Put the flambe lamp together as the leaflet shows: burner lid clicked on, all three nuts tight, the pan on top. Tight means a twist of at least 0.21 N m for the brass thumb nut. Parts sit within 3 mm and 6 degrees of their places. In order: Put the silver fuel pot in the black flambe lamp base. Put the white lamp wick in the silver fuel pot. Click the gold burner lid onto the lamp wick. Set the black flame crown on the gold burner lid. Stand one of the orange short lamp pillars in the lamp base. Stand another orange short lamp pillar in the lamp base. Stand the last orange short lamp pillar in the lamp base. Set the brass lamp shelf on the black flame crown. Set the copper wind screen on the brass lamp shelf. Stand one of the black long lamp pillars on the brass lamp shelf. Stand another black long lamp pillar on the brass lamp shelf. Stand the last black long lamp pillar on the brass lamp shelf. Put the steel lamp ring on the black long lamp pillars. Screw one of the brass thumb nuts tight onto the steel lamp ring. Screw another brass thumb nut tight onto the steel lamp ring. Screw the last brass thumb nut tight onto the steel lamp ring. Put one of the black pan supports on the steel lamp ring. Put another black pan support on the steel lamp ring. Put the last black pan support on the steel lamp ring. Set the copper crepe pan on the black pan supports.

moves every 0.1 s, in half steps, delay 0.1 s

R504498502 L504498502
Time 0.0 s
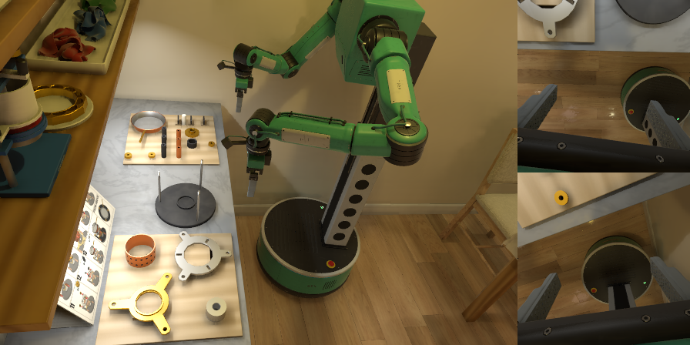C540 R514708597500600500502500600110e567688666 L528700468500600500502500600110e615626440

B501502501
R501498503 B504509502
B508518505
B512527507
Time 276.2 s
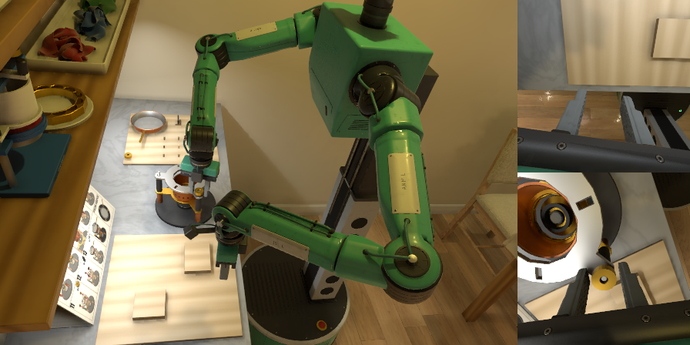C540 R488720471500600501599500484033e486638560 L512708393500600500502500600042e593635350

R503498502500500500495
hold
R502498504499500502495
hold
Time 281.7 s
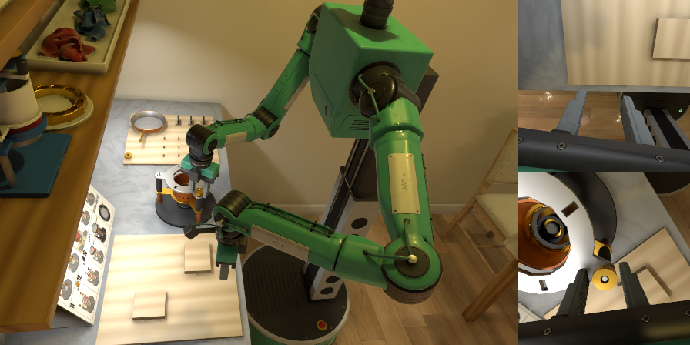C540 R488720471500600501594500465038e538692544 L512708392500600500502500600042e593635350

R502498504500452500500e469490519
R500496503498430499500
R499496502498412499500
R502498501500400500500e447474531
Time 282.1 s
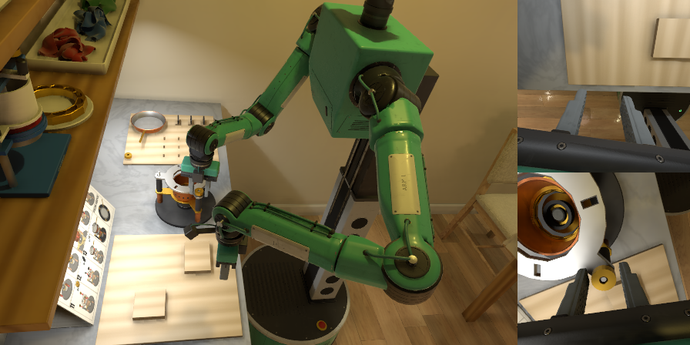C540 R488720471500600501600500507038e530690549 L512708393500600500502500600042e593635350

R502498501500394500500
R500498503498392499500
R500498503498394499500
R503496502498394499500e449464522
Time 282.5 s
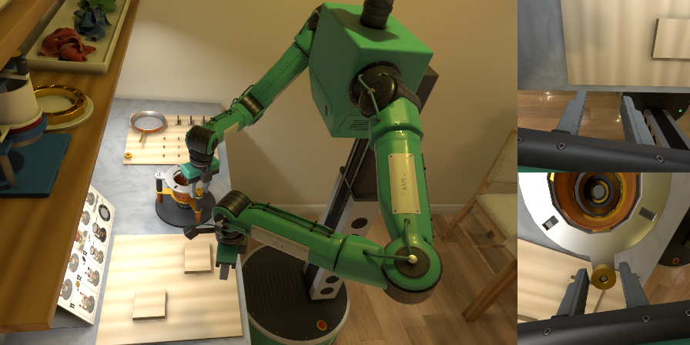C540 R488720470500600501564500577038e520684556 L512708393500600500502500600042e593635350

R502498501500394500500
R500498503500394500500
R502498504500394500500
R502498504500394500500
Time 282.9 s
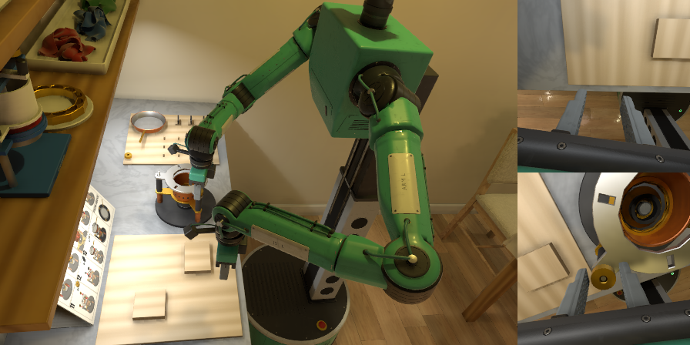C540 R487720471499600500479500598038e510676561 L512708393500600500502500600042e593635350

R503498502500392497500e460458507
R503496502500392497500
R502496501500394500500
R502498501500394500500
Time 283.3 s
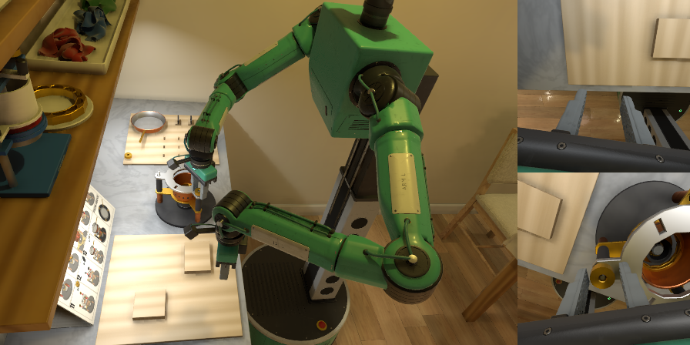C540 R488720470500600500420500560038e502668563 L512708393500600500502500600042e593635350

R502498501500394500500
R502498504500394500500
R502498504500394500500e473460500
R502498504498394499500
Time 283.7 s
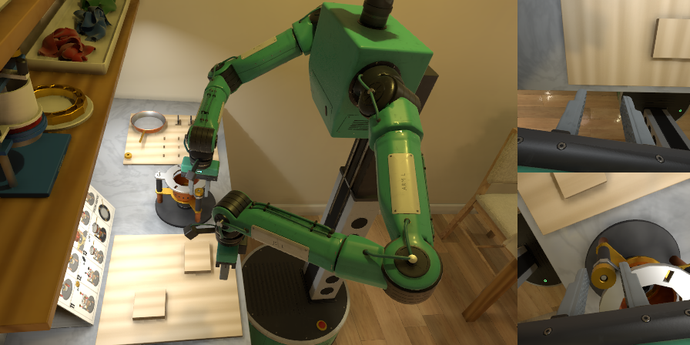C540 R488720470500600500401500483038e496660563 L512708393500600500502500600042e593635350

R502496501500394500500
R502498501500392500500
R502498501500392500500
R503498502500394500500
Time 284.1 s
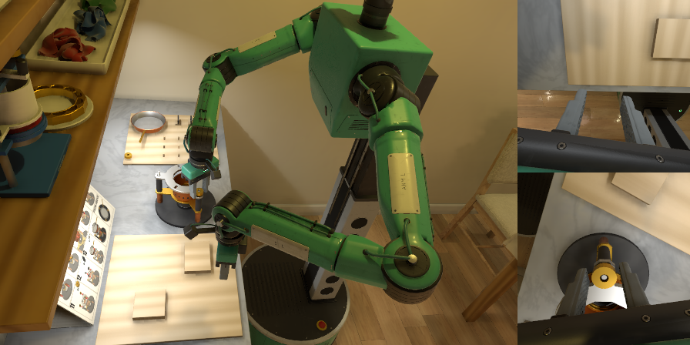C540 R488720470500600500445500417038e492652563 L512708393500600500502500600042e593635350

R503496502500394500500
R500496503498394499500
R500498503498394499500e486466492
R502498504500394500500
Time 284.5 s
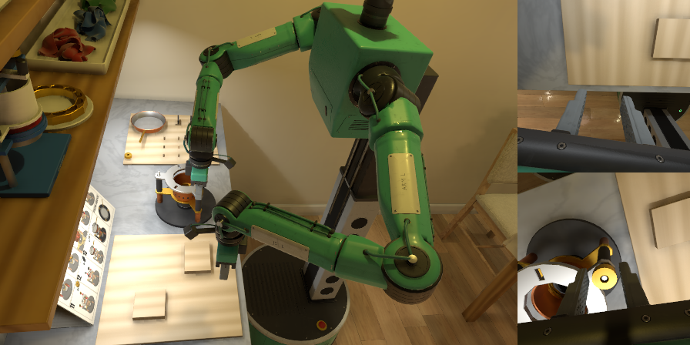C540 R488720471501600500532500405038e489646562 L512708393500600500502500600042e593635350

R502498504500392500500
R502498504500394500500
R502498501500406500500
R503498502500420500500
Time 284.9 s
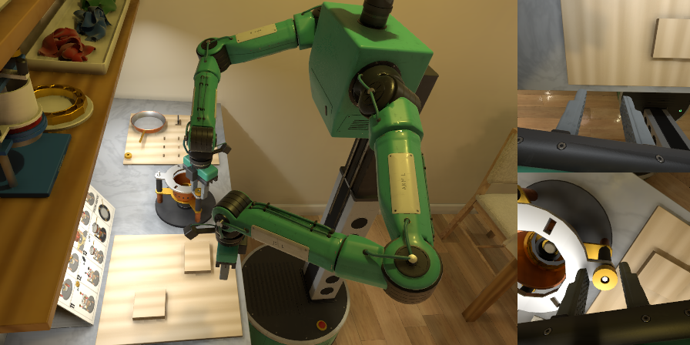C540 R488720471500600501585500448038e487640560 L512708393500600500502500600042e593635350

R503498502498442499500
R502498501498464499500
R500498503500484500500
hold
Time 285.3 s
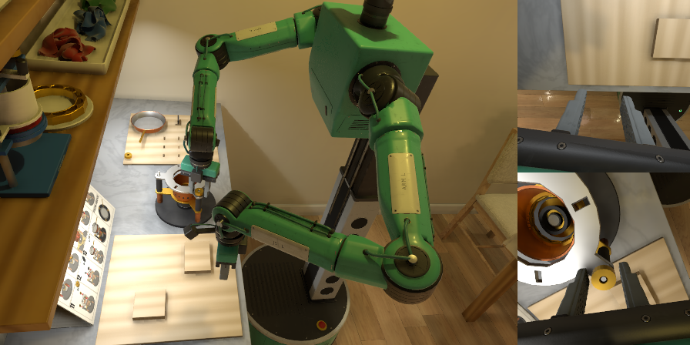C540 R488720471500600501599500483038e486638560 L512708393500600500502500600042e593635350

R503496502
R503496502500500500495
hold
hold
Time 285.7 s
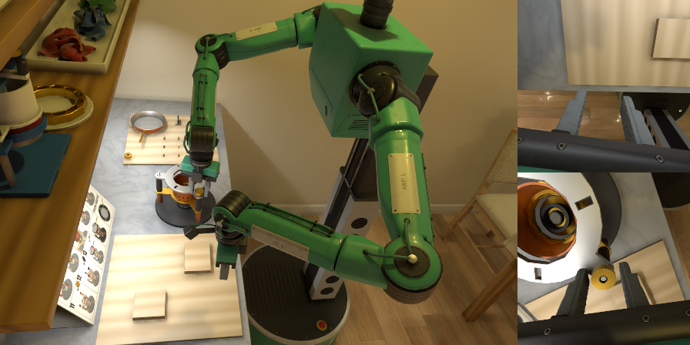C540 R488720471500600501599500484033e486638560 L512708393500600500502500600042e593635350

R502500501499500502495
hold
R503498502500500500495
hold
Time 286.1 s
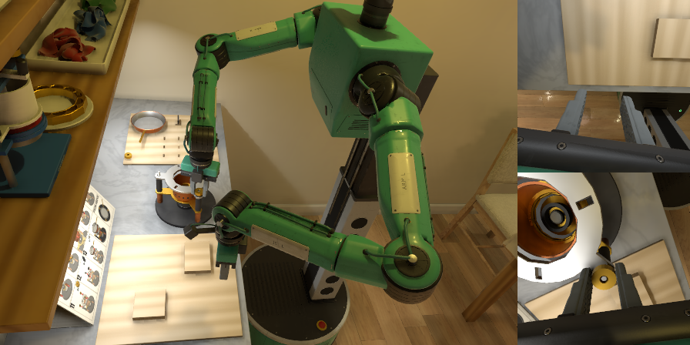C540 R488720471500600501599500484027e486638560 L512708393500600500502500600042e593635350

hold
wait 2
R503498502500512500500
R502498504500528500500
R502498504500548500500e502506501
